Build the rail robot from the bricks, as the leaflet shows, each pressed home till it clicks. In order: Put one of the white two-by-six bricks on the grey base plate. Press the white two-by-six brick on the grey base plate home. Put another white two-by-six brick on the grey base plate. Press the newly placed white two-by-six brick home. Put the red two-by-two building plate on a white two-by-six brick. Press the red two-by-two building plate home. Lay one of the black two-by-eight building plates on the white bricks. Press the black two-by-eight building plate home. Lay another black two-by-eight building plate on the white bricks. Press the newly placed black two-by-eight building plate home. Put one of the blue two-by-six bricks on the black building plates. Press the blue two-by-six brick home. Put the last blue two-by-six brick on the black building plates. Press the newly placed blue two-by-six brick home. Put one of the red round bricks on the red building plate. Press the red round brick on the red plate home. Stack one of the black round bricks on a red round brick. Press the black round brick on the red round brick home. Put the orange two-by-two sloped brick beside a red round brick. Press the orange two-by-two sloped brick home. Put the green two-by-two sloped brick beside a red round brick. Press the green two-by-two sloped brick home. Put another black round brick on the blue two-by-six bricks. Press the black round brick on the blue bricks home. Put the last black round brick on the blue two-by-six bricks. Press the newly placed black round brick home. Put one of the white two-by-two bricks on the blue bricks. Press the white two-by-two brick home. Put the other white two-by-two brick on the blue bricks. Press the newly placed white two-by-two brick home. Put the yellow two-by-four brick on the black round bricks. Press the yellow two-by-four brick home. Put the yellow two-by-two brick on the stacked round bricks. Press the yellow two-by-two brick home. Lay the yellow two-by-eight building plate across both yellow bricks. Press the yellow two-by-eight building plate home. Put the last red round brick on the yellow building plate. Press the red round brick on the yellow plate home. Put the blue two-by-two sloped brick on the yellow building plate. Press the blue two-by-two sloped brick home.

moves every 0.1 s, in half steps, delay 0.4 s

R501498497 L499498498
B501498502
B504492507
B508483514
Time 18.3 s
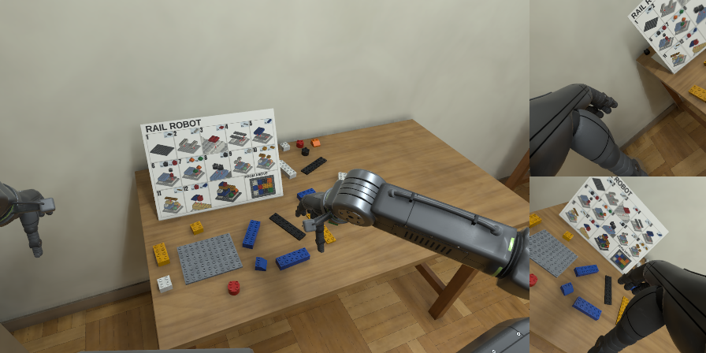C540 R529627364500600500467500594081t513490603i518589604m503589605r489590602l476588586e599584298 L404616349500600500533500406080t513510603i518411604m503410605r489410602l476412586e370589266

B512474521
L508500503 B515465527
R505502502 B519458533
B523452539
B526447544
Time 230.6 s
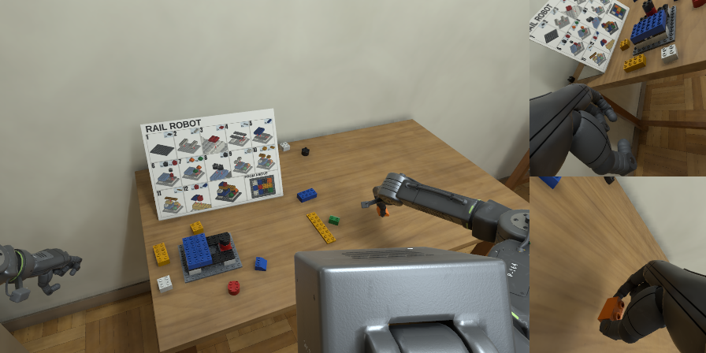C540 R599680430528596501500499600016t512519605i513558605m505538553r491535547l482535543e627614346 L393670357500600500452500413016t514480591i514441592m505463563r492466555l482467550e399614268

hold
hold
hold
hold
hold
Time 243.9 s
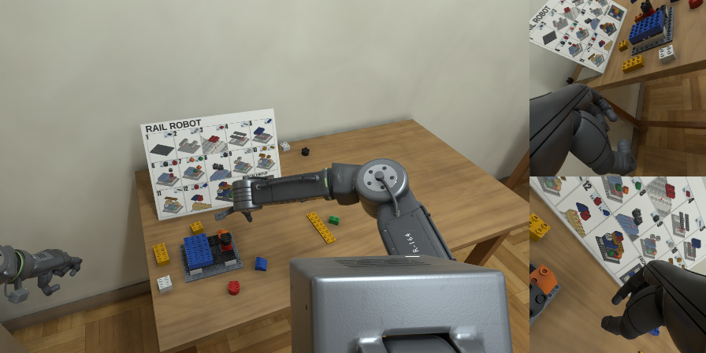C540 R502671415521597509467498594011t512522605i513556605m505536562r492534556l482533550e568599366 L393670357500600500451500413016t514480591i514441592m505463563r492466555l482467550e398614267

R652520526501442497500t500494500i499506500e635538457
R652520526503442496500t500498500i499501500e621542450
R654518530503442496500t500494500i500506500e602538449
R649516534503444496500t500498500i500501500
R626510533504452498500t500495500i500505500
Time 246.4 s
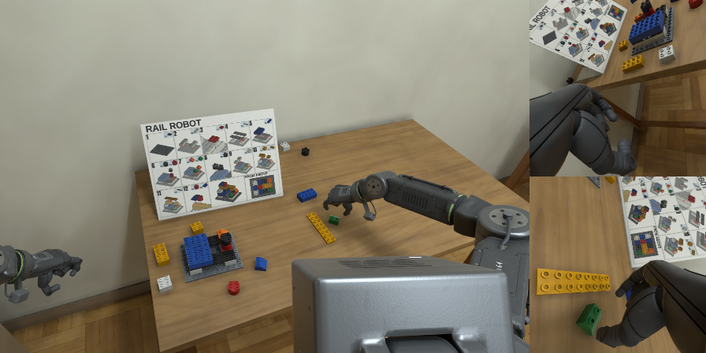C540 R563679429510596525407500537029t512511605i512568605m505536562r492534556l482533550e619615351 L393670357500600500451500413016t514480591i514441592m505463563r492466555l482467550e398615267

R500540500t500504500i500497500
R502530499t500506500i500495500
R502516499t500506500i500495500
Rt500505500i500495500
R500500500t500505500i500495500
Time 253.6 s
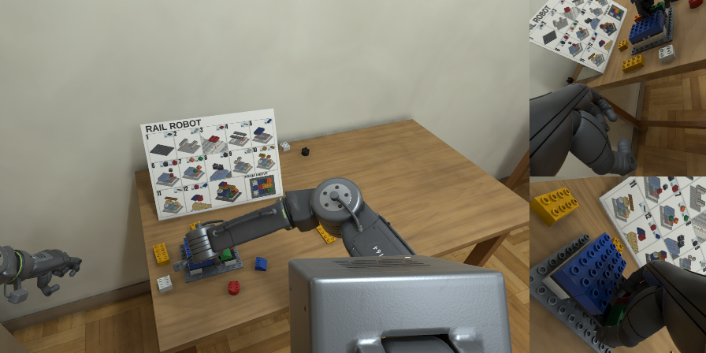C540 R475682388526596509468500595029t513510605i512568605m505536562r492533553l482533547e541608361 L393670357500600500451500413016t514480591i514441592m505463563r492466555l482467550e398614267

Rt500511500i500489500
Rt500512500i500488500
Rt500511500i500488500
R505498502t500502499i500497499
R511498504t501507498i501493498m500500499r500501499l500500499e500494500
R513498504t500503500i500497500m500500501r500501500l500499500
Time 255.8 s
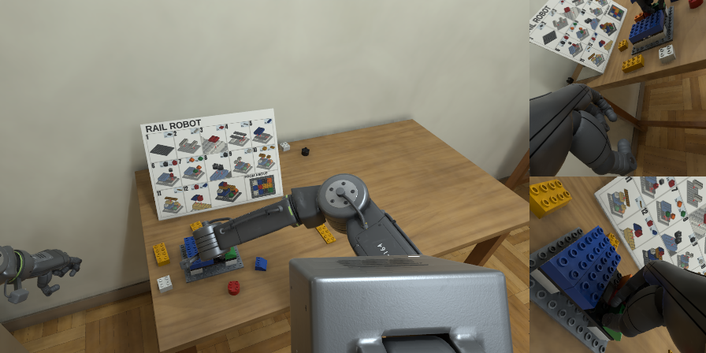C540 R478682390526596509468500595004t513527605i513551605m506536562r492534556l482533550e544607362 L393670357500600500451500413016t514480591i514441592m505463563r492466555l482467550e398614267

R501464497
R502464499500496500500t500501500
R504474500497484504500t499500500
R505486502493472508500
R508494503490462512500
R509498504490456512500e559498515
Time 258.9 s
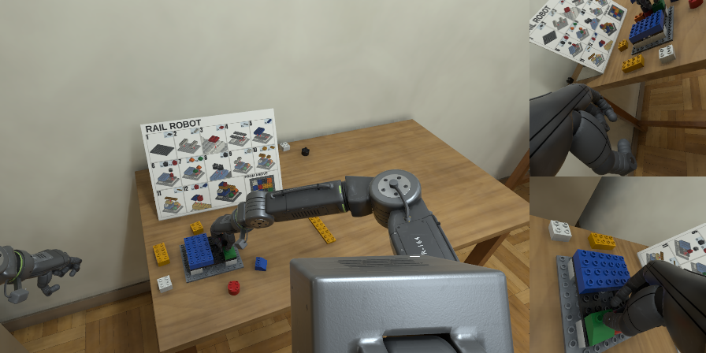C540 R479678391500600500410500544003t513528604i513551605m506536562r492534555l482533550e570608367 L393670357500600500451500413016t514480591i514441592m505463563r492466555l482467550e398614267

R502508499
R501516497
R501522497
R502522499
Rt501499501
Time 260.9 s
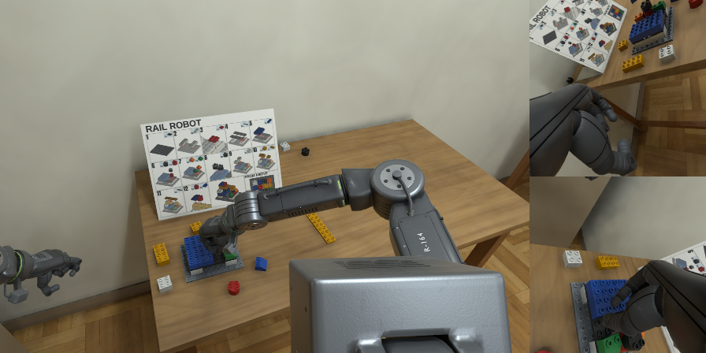C540 R474668380500600500410500544004t513527605i513551605m506536562r492534555l482533550e568601366 L393670357500600500451500413016t514480591i514441592m505463563r492466555l482467550e398615267

R607498535500510500500e592496496 L439514428
R637500545500512500500e617498488 L423518409
R654504548500514500500e631502479 L408522397
R659504545500516500500e634506468 L400526391
R657500544499516498500e626510461 L399526392
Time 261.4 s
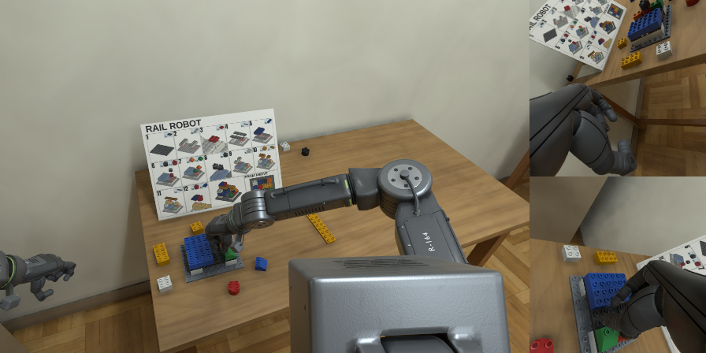C540 R483667383499600500411499546004t513527605i513551605m506536562r492534555l482533550e576600366 L387672351500600500451500413016t514480591i514441592m505463563r492466555l482467550e397615262

R653496546499516498500e618510454 L404528394
R652496549499514498500e608510448 L423522409
R654498552499514498500 L442516429
R657502553499514498500 L467508456
R662504555499516498500
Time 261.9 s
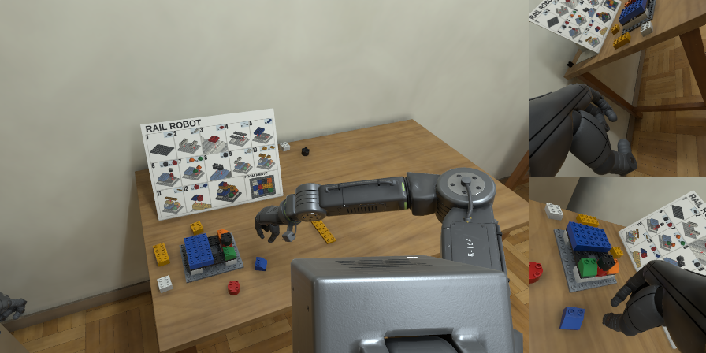C540 R514667393499600500417499556004t513527605i513551605m506536562r492534555l482533550e603601360 L367677329500600500451501413016t514480591i514441592m505463563r492466555l482467550e397618252

R661506553500516500500
R654508548500516500500e565526443
R630504540499514498500e548518453
R600500530499510498500e529512470
R560498517e516508483
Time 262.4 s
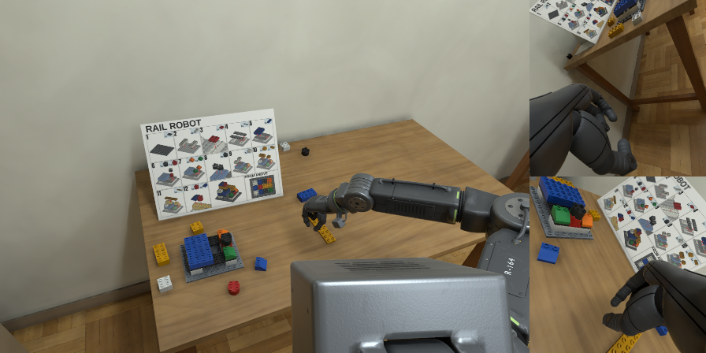C540 R546668405499600500423499564004t513527605i513551605m506536562r492534555l482533550e624607347 L359679320500600500451500413016t514480591i514441592m505463563r492466555l482467550e397619250

R530498507e507502492
hold
hold
hold
hold
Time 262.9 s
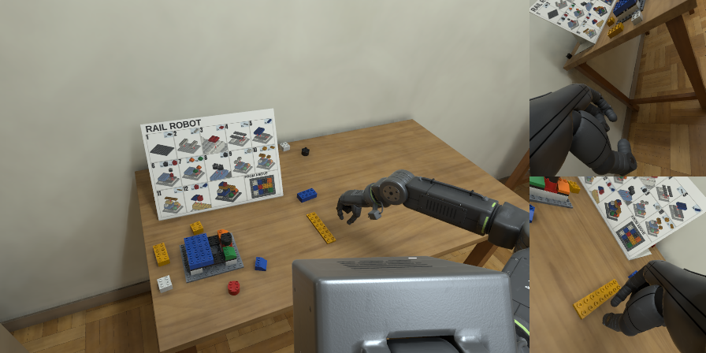C540 R566668411499600500428500569004t513527605i513551605m506536562r492534555l482533550e631610340 L359679320500600500451500413016t514480591i514441592m505463563r492466555l482467550e397619251

hold
R499500498
hold
R499500498
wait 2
B502498499
B509494494
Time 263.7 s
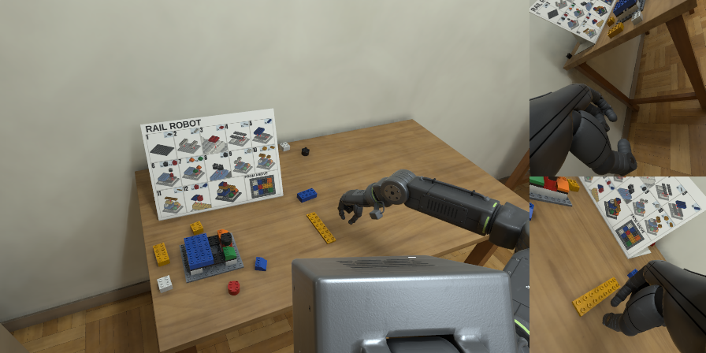C540 R566669411500600500428500569004t513527605i513551605m506536562r492534555l482533550e631609340 L359679320500600500451500413016t514480591i514441592m505463563r492466555l482467550e397619251

B520487487
B531480481
B540473475
B546468470
R503500501 B551464467
B554462465
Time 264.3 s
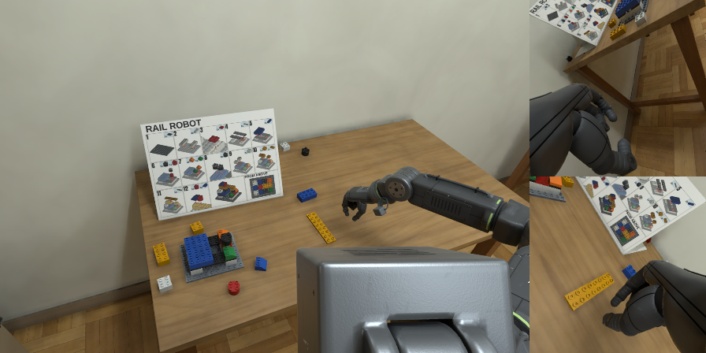C540 R572668417500600500430500572004t513527605i513551605m506536562r492534555l482533550e635609346 L363679333500600500448500414016t514480591i514441592m505463563r492466555l482467550e399619264

B555462465
B554463465
B551465468
B545469471
B537474476
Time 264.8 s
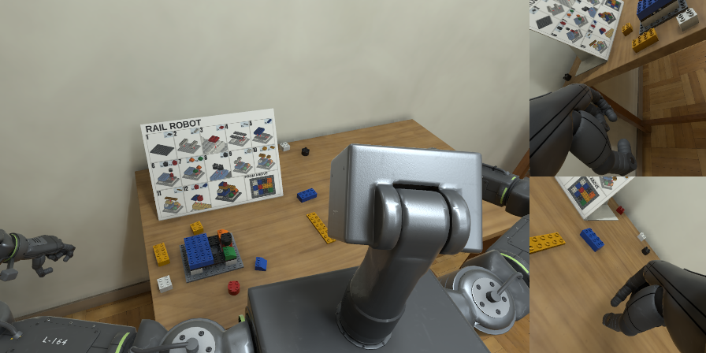C540 R600669443500600500439500579004t513527605i513551605m506536562r492534555l482533550e654609363 L383679384500600500438500421016t514480591i514441592m505463563r492466555l482467550e409619310

B528481481
B518488488
B509495495
B509498501
B518499504
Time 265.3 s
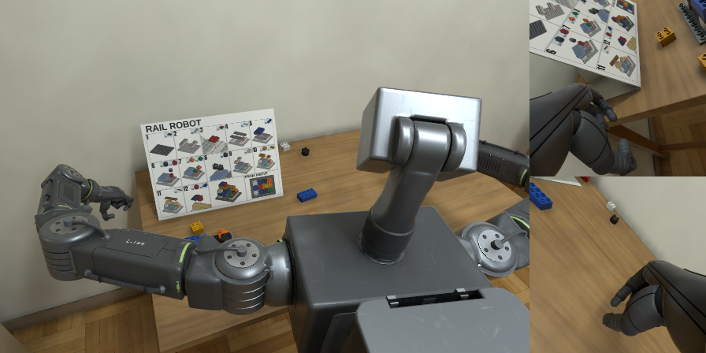C540 R625669461499600499447500585004t513527605i513551605m506536562r492534555l482533550e671610376 L403679424500600500431499428016t514480591i514441592m505463563r492466555l482467550e422619346

B531499507
B543498509
B550498511
B552497511
B550498511
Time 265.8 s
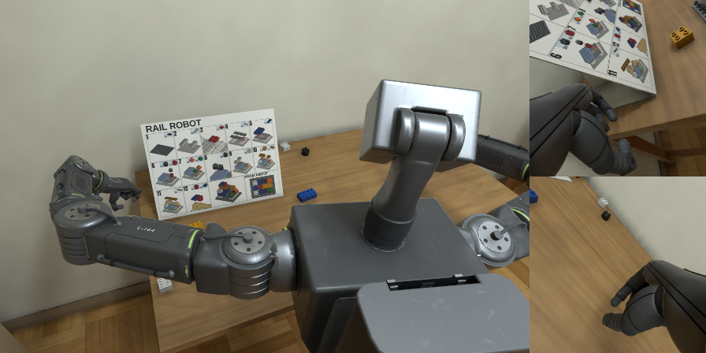C540 R625668469500600500447500585004t513527605i513551605m506536562r492534555l482533550e671609386 L403679431500600501431500427016t514480591i514441592m505463563r492466555l482467550e423619356

B545498509
B535498507
B522498505
B509500502
hold
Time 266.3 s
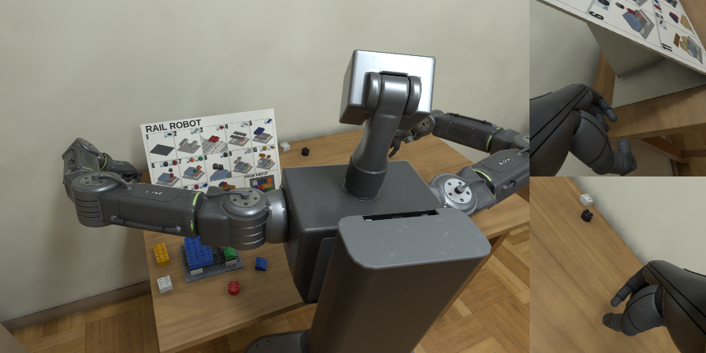C540 R618669498500600499444500583004t513527605i513551605m506536562r492534555l482533550e667609415 L397679452500600500434500425016t514480591i514441592m505463563r492466555l482467550e419619376

hold
hold
hold
hold
hold
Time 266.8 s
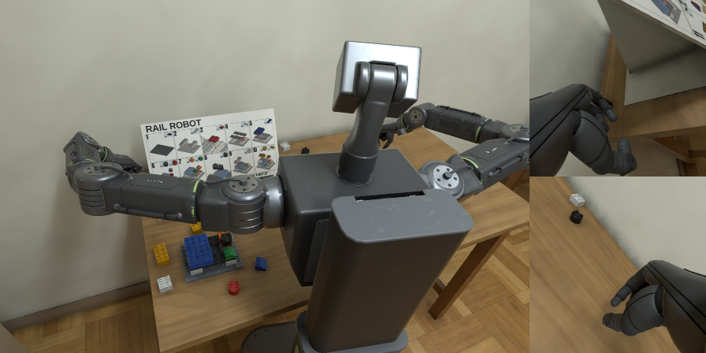C540 R616668504500600500443500582004t513527605i513551605m506536562r492534555l482533550e666609421 L396679456500600500435500424016t514480591i514441592m505463563r492466555l482467550e419619380

hold
hold
Lt500502502i500496505m500500504
Lt500511511i501486512m499497519
Lt501522514i504477513m499479537
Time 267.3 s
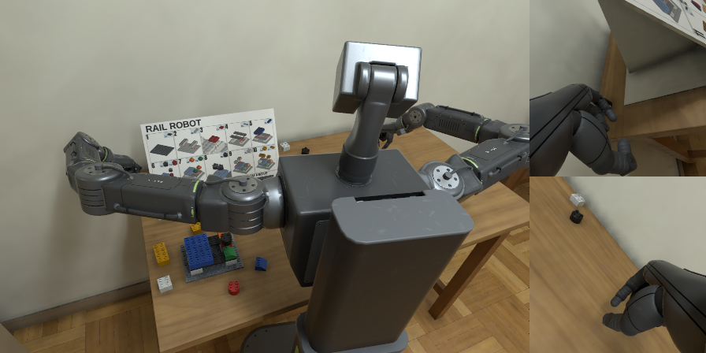C540 R616668504500600500443500582004t513527605i513551605m506536562r492534555l482533550e666609422 L396679456500600500435500424016t514480591i514441592m505463563r492466555l482467550e419619381

Lt501525509i504478507m500452536
Lt499519502i505486501m501451522
Lt498510499i503494499m501470506
Lt498505499i502497499m501487500
hold
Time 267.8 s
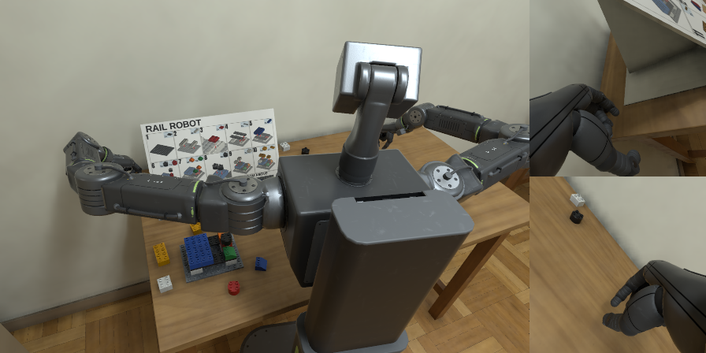C540 R616668504500600500443500582004t513527605i513551605m506536562r492534555l482533550e666609422 L396679456500600500435500424057t515500604i517417606m504444600r492466555l482467550e419619381

hold
hold
hold
hold
hold
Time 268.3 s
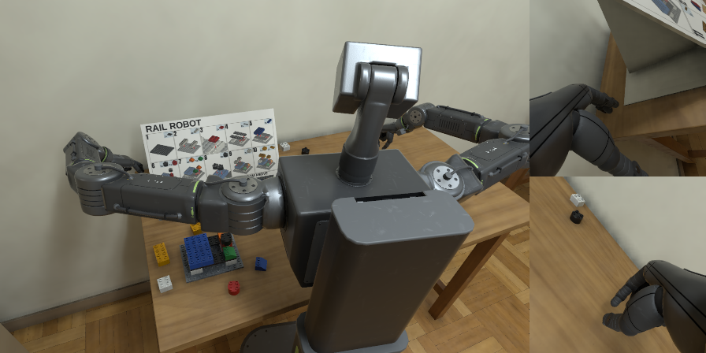C540 R616668504500600500443500582004t513527605i513551605m506536562r492534555l482533550e666609422 L396679456500600500435500424080t513511603i520412605m506411606r492466555l482467550e419619381

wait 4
L509498518509504504500t500497501i500502500m500503499
L520498539520510508500t500492502i500503501m500502500
L532500569537518515500t499490501i500504500m500505500
L541500587547524519500t499490500i500505499m500508500
L546502596554526522500t500490500i500508499m500512500
L544502596554526522500t500495500m500512500
L538502584547522519500t500494500i501508499m500507500
L529504566537518515500t500495500i501505500m500505500
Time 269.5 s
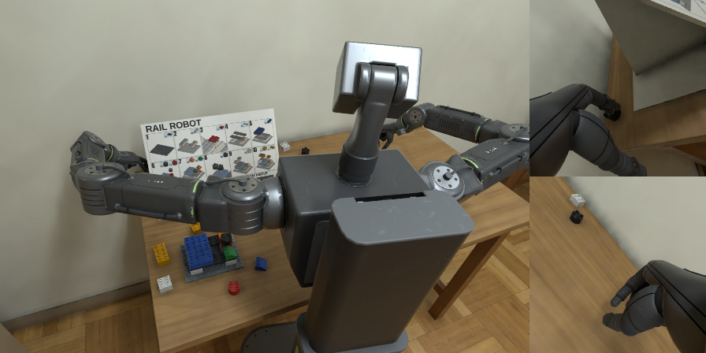C540 R616668504500600500443500582004t513527605i513551605m506536562r492534555l482533550e666609422 L400679467494598517428507431070t513501605i519419607m506417605r492466555l482467550e419620383

L518502540522510509500t500499500i500501500m500501500
Lt500492500i499504500m500505500r500500499l500500499
Lt500498500i500502500m500502500r500501500l501500500
L502498499t500493500i500504500m500504500r500500499l501500499
Lt500502500i501500500m500499500r500500501l501500500
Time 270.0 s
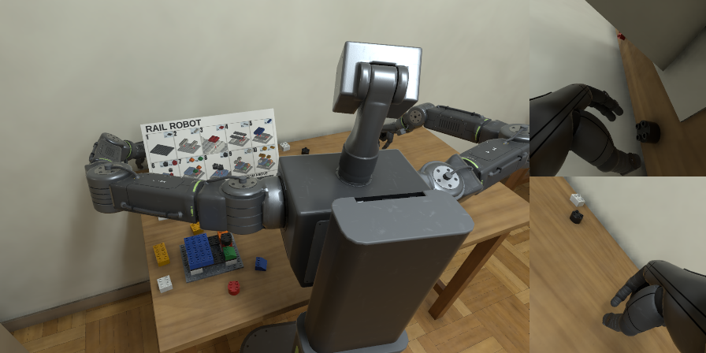C540 R616669504500600500443500582004t513527605i513551605m506536562r492534555l482533550e666609422 L407680484487588546417516446051t513492604i520429605m506429605r492466555l482467550e421624388

Lm500499500
Li500499500m500499500l500500501
hold
L499498498
hold
hold
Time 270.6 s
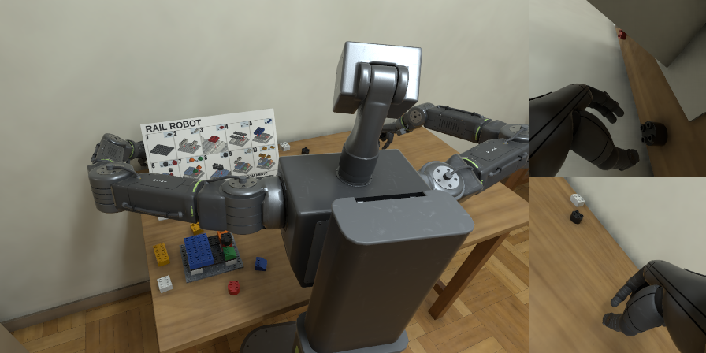C540 R616668504500600500443500582004t513527605i513551605m506536562r492534555l482533550e666609422 L407680485487587548417517447047t512490605i520431605m506431605r492466556l483467550e421625389

hold
L506514499
L509528500500498500500
L511540499e506528504
L508544498e508534503
L504542498e511536504
L502538499t500497500i500503500m500503500e510532511
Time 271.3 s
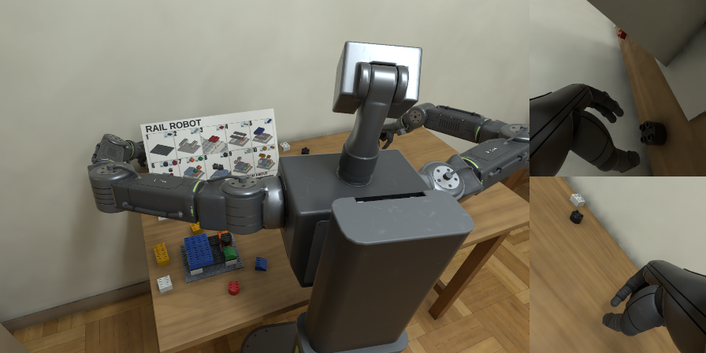C540 R616668504500600500443500582004t513527605i513551605m506536562r492534555l482533550e666609422 L407682485487587548417517447047t512491605i520431605m506431605r492466556l482467550e421626389

L499526498t500495500i500505500m500505500
L500516500t500495500i500505500m500505500
Lt500495500i500505500m500505500
L499502498t501496500i500505500m500505500
Lt501496500i500505500m500505500
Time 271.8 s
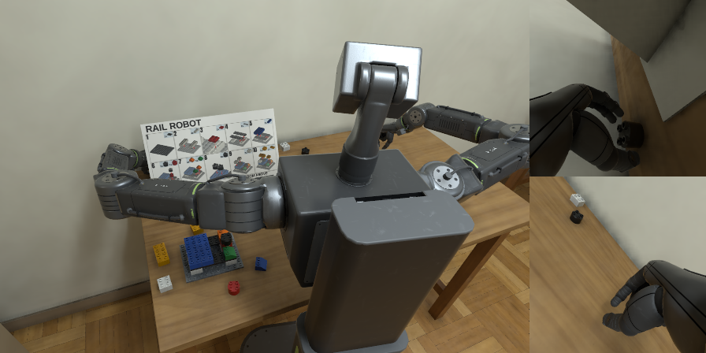C540 R616668504500600500443500582004t513527605i513551605m506536562r492534555l482533550e666609422 L408690485486587548417517446043t513489605i520433605m505433605r492466556l482467550e423632390

L500500500t501496500i500505500m500505500
L500490500t501495500i500505500m500505500
L502478499t501495500i500505500m500505500
L502458499t501499500i500501500m500501500
L502444499t501489498i499505499m500504498r500500499l500500499
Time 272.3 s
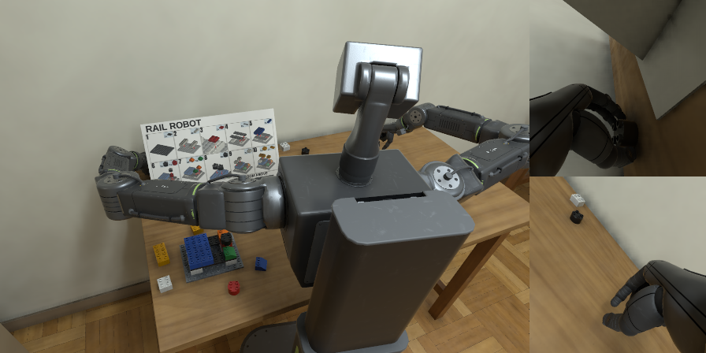C540 R616668504500600500443500582004t513527605i513551605m506536562r492534555l482533550e666609422 L408691485486587548417516446030t511484604i520441605m505441605r492466556l482467550e423632391

L502444499t502479494i499509497m499508496r500500497l500500498
L502454499t503472491i498513496m499512495
L502472499l501500498
Lt503473491i498515495m500513495r500500498l501500498
Lr500500498
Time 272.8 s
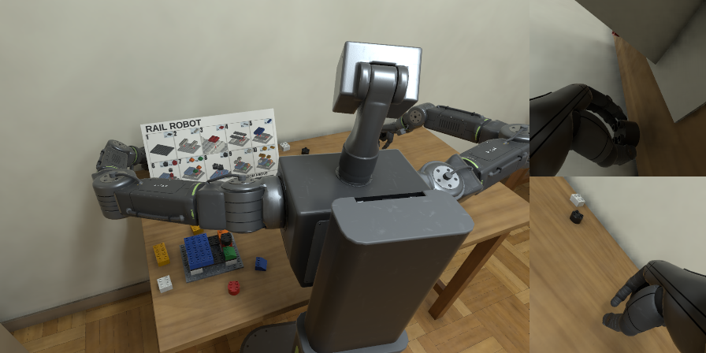C540 R616668504500600500443500582004t513527605i513551605m506536562r492534555l482533550e666609422 L408683486486587548417516446026t512482604i520443605m505444605r492466555l482467550e422629389

Lr500500498l500500498
hold
Lt502473491i498514496m499511496r500500498l500500498
B500500503
B499498511
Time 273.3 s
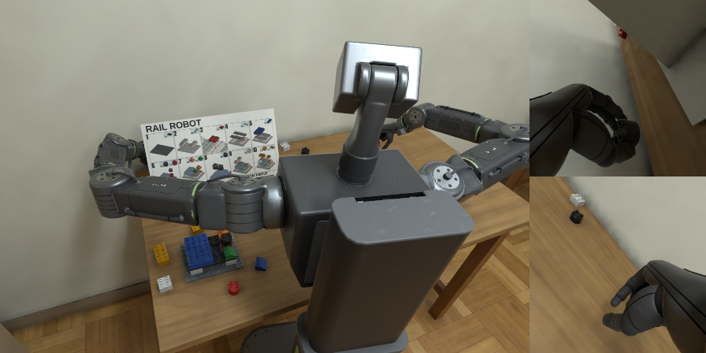C540 R616669504500600500443500582004t513527605i513551605m506536562r492534555l482533550e666609422 L408680486486587548417516446024t512481604i520443605m505445605r492467552l483467547e421628388

Lr500499498l500499498 B497496522
B495495534
B494493545
B493491556
Lt504473491r500499499l500499499 B491490565
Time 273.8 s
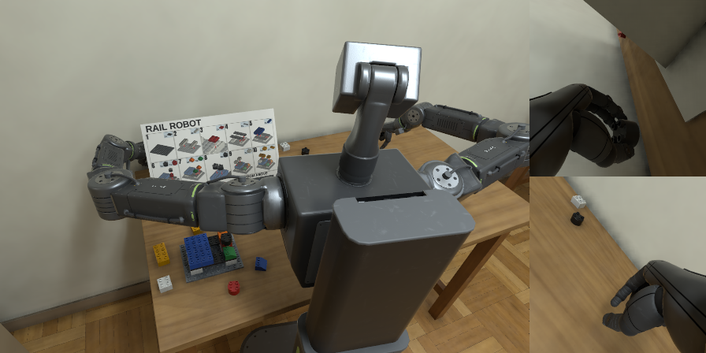C540 R612669506500600500441500581004t513527605i513551605m506536562r492534555l482533550e665609425 L405680481485587547419516443024t511481604i520443605m504445605r492466549l482467544e421628384

B490489571
B490488576
B490487580
Lt505473491r499499500 B490487582
B490487581
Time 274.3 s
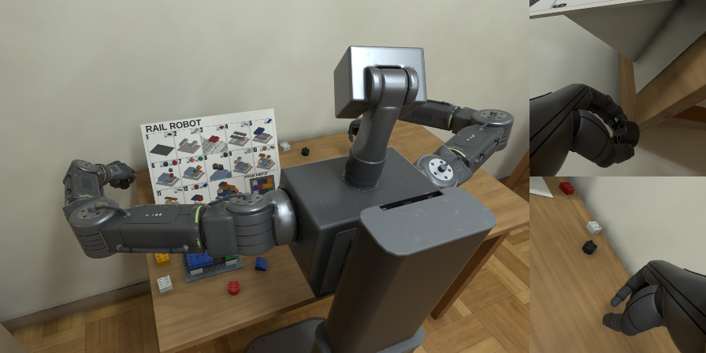C540 R586669513500600499425500567004t513527605i513551605m506536562r492534555l482533550e654609444 L388680446475587543433516428024t511481604i521443605m504445605r492465547l482465543e424628354

B490487579
B490488574
B491489568
B493490560
B494492551
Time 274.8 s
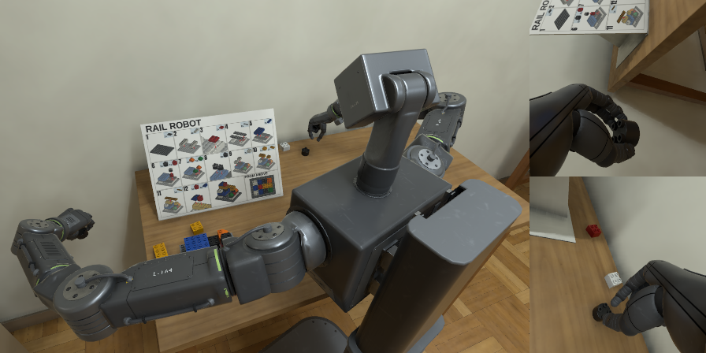C540 R548668513500600499409500542004t513527605i513551605m506536562r492534555l482533550e632609467 L378680392464587534456517412024t512481604i521443605m504445605r491464547l482465542e439628314

B495494541
B496495530
B497497517
Li497515495
hold
